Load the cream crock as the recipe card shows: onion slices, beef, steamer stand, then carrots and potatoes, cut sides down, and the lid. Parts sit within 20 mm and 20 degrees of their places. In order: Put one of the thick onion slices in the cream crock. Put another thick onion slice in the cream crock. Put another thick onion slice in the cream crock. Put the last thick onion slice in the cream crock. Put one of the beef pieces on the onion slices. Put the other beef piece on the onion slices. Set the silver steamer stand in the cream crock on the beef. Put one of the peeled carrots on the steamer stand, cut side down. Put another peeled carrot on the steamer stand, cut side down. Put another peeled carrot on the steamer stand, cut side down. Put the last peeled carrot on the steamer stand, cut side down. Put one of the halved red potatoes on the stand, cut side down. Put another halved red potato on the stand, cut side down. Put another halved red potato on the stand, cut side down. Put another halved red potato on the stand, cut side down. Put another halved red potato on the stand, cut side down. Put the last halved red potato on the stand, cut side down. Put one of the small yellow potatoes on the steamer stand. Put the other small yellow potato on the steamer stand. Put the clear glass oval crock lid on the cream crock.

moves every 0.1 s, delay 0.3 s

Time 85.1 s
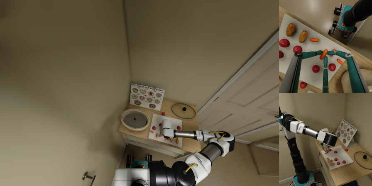C552 R555772326501600502404500529014t500483699i510506698m491506698e629671289

R441473535498500495500e449489564
R437487536499500495500m500493499e442493562
R435496535499500496500
R433504535499500496500
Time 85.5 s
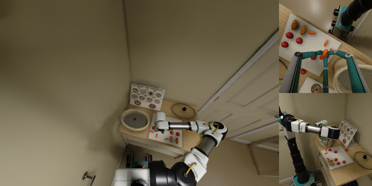C552 R540757335506600500405506529014t500483699i511506698m491506698e617666308

R434510535499500496500
R436517534499500496500
R439521534500500496500
R443525531500499497500
